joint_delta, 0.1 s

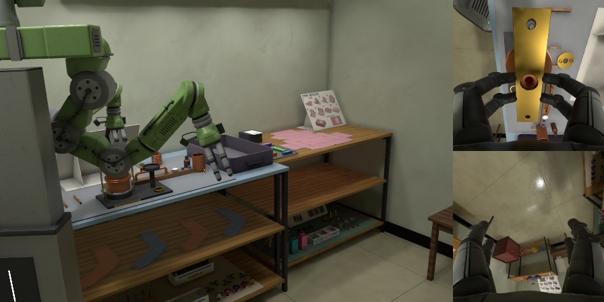R joints 87 -37 84 88 114 156 22, 105 -570 1068, 3 -34 -94, 100 8 0, 126, tips 18 -74 147, 18 74 147, -18 74 147, -18 -74 147. L joints -30 53 12 46 119 147 5, 598 -98 1018, -2 3 -100, 82 57 0, 35, tips 18 26 130, 18 -25 130, -18 -25 130, -18 26 129. Torso joints 748. Base. Camera -1118 -595 1454, 96 1 -26, 0 -100 -4

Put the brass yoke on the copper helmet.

R501500500500501500500500t500500500i500500500m500500500r500500500 L499493500508503495501485t500493496i500512495m500512495r500487495
